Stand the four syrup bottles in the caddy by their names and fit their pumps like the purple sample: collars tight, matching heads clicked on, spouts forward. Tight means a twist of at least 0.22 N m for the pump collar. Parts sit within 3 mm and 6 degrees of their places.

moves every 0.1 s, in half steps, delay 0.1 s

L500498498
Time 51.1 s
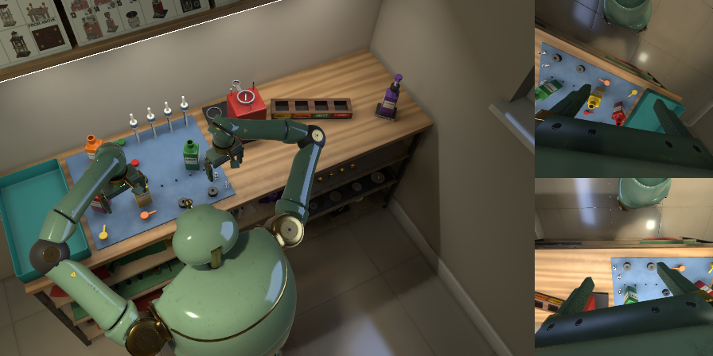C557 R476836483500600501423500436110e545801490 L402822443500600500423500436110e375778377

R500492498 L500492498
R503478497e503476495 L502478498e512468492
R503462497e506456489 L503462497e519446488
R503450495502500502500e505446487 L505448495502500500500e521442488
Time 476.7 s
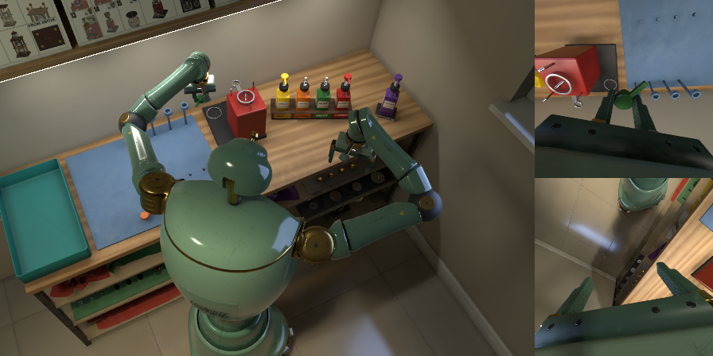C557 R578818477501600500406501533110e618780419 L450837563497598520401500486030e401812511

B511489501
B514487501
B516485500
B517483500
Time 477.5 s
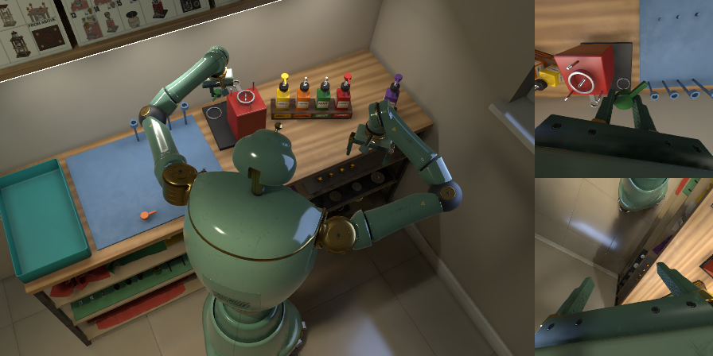C557 R597818487501600500406501533110e636780429 L469837573497598520401500485030e419812520

B524476500
B525475501
B526475501
B527475500
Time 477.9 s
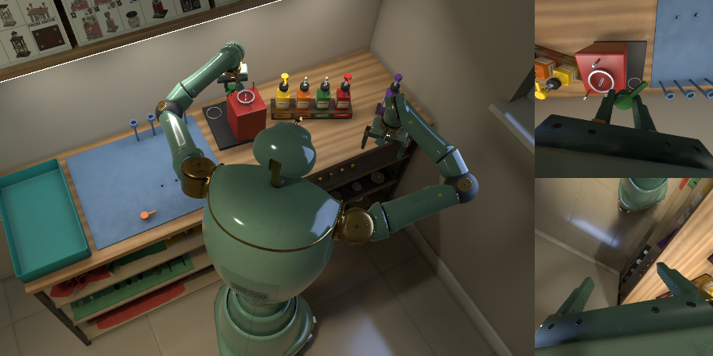C557 R609818493501600500405501533110e650780436 L481837578497598520401500485030e433812527

B527474500
B527474501
B527474501
B527474501
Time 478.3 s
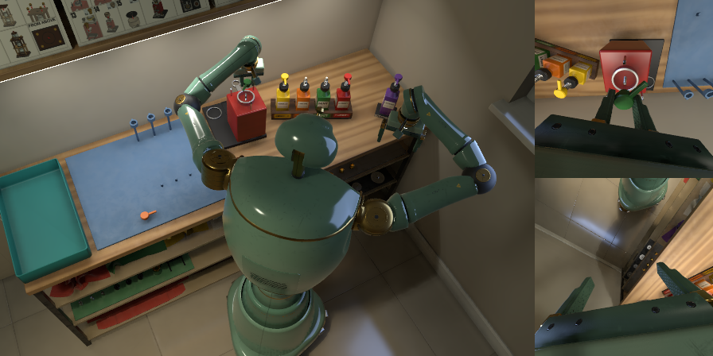C557 R624818501501600500405501532110e665780444 L496837586497598520401500485030e448812534

B527474501
B526475500
B525476500
B524477501
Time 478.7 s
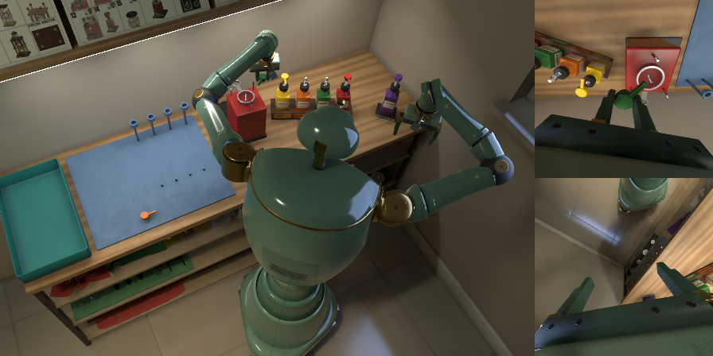C557 R640818509501600500405501532110e679780451 L512837594497598520401500485030e462812542

B523478501
B522479500
B521480500
B519482500
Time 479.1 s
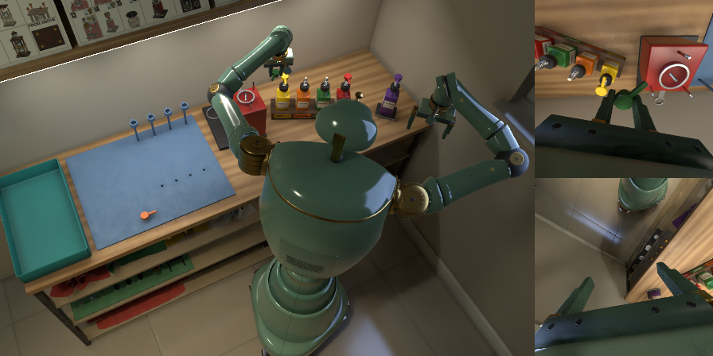C557 R652818516501600500405501532110e691780458 L524837601497598520401500485030e474812548

B517483501
B515485501
B513488500
B511490500
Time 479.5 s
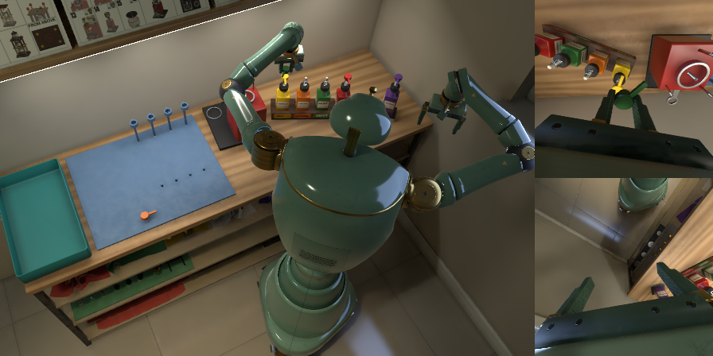C557 R660818520501600500405501532110e700780462 L531837604497598520401500485030e482812552

B510491500
B507493500
B505495500
L498498498
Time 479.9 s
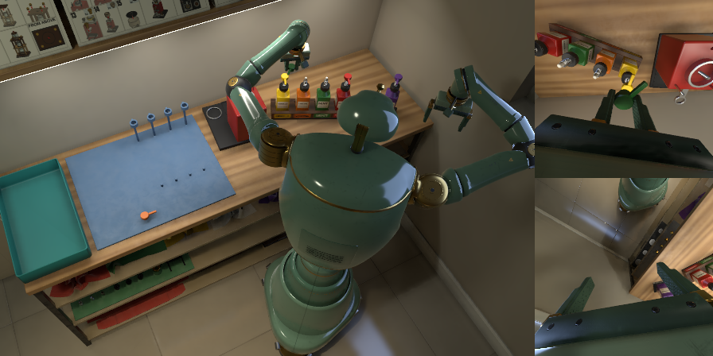C557 R665818522501600500405501532110e704780464 L536837607497598520401500485030e486812554

hold
hold
hold
hold
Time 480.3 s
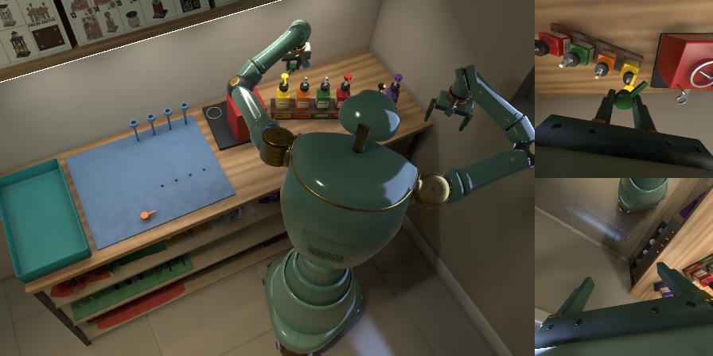C557 R664818522501600500405501532110e704780465 L536837607497598520401500485030e487812554

L521506505500496500500
L543514511500490500500
L562522518500482500500
L577528521500476500500
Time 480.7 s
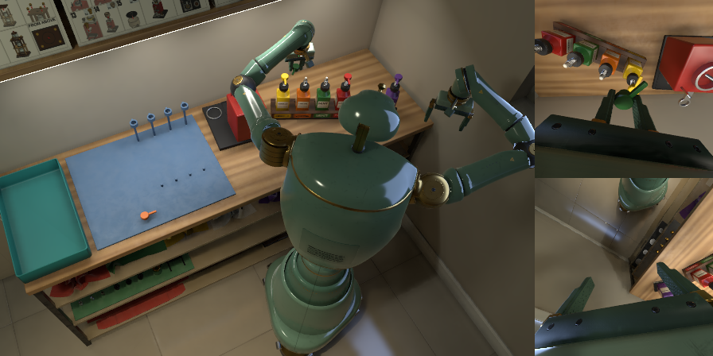C557 R665818522501600500405501532110e704780465 L545840610495598519403500477030e495812557

L585530523502474500500
L587530523502472498500e593512514
L584530520502474498500
L580530519502476500500
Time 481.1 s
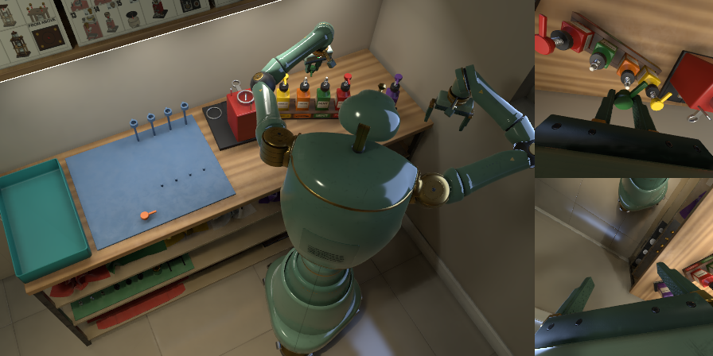C557 R665818523501600500405501532110e704780465 L563847615491598517410499457030e515814560

L564522516502482500500
L545516510502490498500
L523508505502496498500
hold
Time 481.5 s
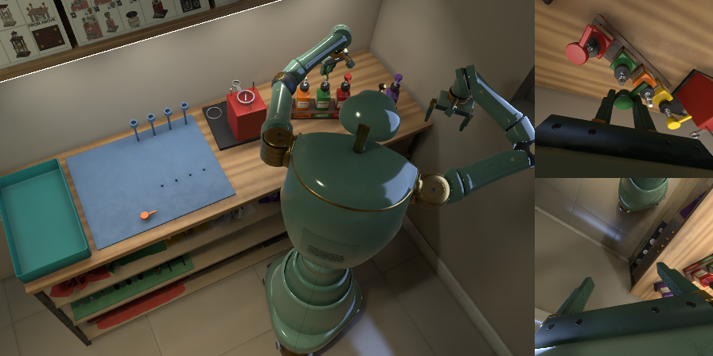C557 R665818522501600500405501532110e704780465 L574851617489598517414499449030e528813560

hold
hold
hold
L500514500
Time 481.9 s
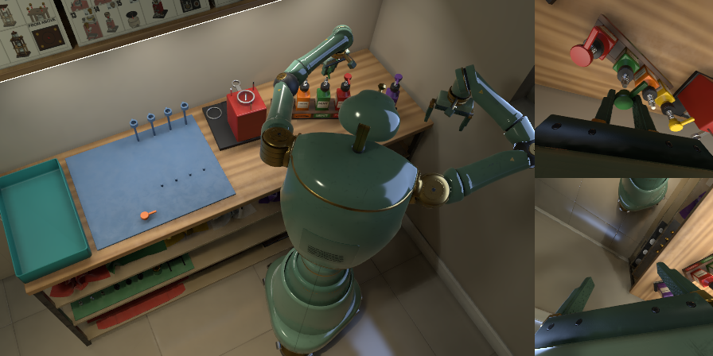C557 R665818522501600500405501532110e704780465 L574851617489598518414500449030e528813560

L500526500
L500528500
L500522500
L500512498
